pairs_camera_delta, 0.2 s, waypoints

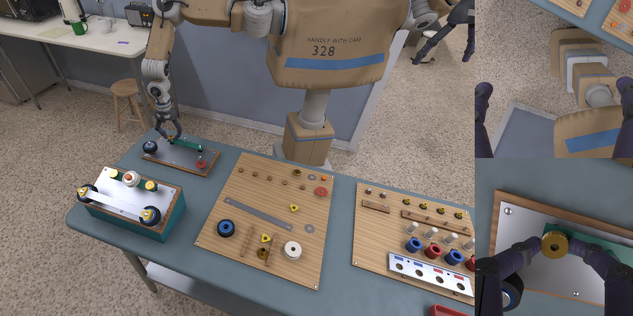R -286 -93 1101, -1 70 71, 99 8 -7, 24, tips 0 -20 146, 0 21 146. L 573 -279 717, 0 70 71, -99 8 -8, 126, tips 0 75 146, 0 -74 147. Base. Camera 1653, 0 -70 -71

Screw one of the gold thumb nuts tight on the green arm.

R: position x=+0 y=+0 z=+0 rotation rx=+0.0 ry=+12.0 rz=+12.1 grip=-15 thumb thumb_x=+0 thumb_y=+6 thumb_z=-2 index index_x=+0 index_y=-9 index_z=-3 | base forward=+0 left=+0 turn_left=+0.0
